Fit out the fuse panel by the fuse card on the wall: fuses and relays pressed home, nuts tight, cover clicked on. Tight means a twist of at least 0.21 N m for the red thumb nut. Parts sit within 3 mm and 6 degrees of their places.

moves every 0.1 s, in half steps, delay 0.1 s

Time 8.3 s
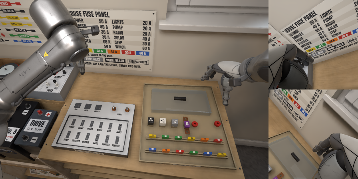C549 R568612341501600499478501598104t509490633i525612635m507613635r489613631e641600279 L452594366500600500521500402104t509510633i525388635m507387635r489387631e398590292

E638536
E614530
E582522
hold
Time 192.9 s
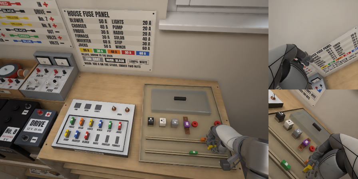C549 R566652306502600500486501599002t517540634i526559635m507557636r489546560e606557212 L439524359500600500497500400104t509510633i525388635m507387635r489387631e369520300

R412498512500470500500t501517494
R402498512500468502500t500517494
R398498513500468502500t500517494
R394498512500468500500t500517494
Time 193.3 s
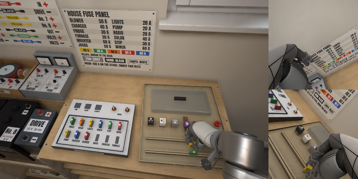C549 R547653309502600500464500593002t517540634i526559635m507557636r489546560e605563220 L440524359500600500497500400104t509510633i525388635m507387635r489387631e369520300

R392496513500468500500t500517494e480528569
R392494513500468500500t500517494
R392494515500468500500t500517494
R390492513500468502500t500517494
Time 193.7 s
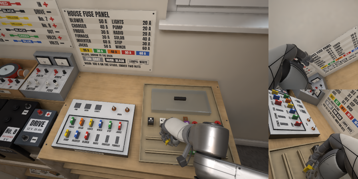C549 R525652312502600500443501582002t517540634i526559635m507557636r489546560e601569233 L440524359500600500497500400104t509510633i525388635m507387635r489387631e369520300

R387494512500466502500t500516494
R387496512500466500500t500516494
R390496513500468500500t500517494
R394494512500470500500t500517494
